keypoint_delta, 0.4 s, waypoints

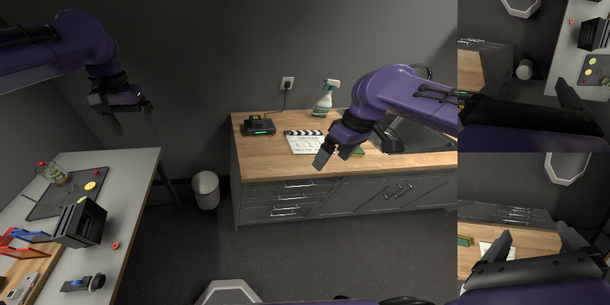R 304 337 302, 0 100 -1, -92 0 -38, 94. L -259 266 348, 0 100 0, -100 0 -4, 94. Base. Camera 1536, 0 71 70, 100 0 0

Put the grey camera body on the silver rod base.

R500499497500500501500500501 L500499497500500501500500501 B379500500
